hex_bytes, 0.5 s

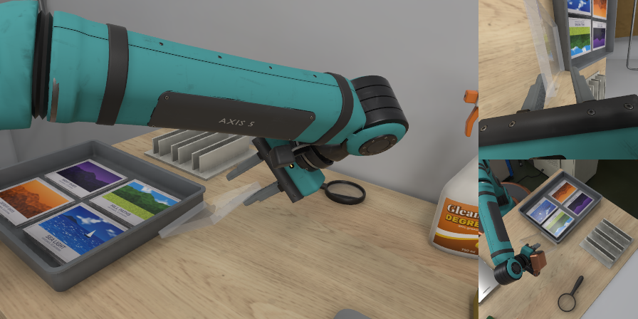R 11 296 532, -70 65 31, -57 -76 32, 38. Camera 400, 1 42 91, 100 -2 0

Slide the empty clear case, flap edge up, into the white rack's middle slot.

8038037FD8037F27EEE92
